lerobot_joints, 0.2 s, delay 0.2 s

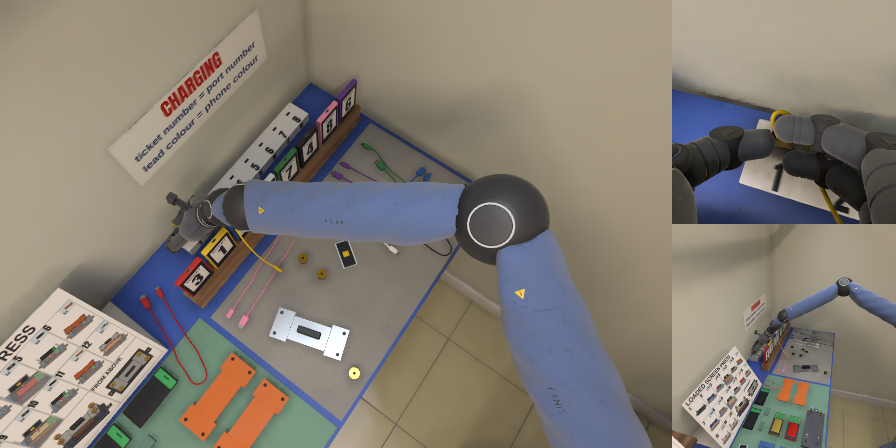R joints -22 110 -14 76 -21 10 -137, 716 -1043 882, 56 -25 -79, -55 -82 -13, 2, tips 0 -19 160, 15 2 158, -15 10 159. Torso joints 596. Base. Camera 427 -610 1880, -8 -35 -94, -98 19 1
{"j1.pos": -22.0, "j2.pos": 109.8, "j3.pos": -14.5, "j4.pos": 75.7, "j5.pos": -21.1, "j6.pos": 9.5, "j7.pos": -137.1, "grip.pos": 1, "thumb_x.pos": 0.0, "thumb_y.pos": -18.6, "thumb_z.pos": 160.3, "index_x.pos": 15.2, "index_y.pos": 2.1, "index_z.pos": 157.9, "middle_x.pos": -15.2, "middle_y.pos": 10.0, "middle_z.pos": 158.8, "t1.pos": 595.9, "forward.pos": 0.0, "left.pos": 0.0, "turn_left.pos": 0.0}

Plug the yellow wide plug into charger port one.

{"j1.pos": -23.1, "j2.pos": 109.6, "j3.pos": -14.0, "j4.pos": 75.4, "j5.pos": -21.1, "j6.pos": 9.8, "j7.pos": -137.2, "grip.pos": 0, "thumb_x.pos": 0.0, "thumb_y.pos": -11.8, "thumb_z.pos": 157.0, "index_x.pos": 15.2, "index_y.pos": 1.3, "index_z.pos": 158.3, "middle_x.pos": -15.2, "middle_y.pos": 9.3, "middle_z.pos": 158.4, "t1.pos": 595.7, "forward.pos": 0.0, "left.pos": 0.0, "turn_left.pos": 0.0}
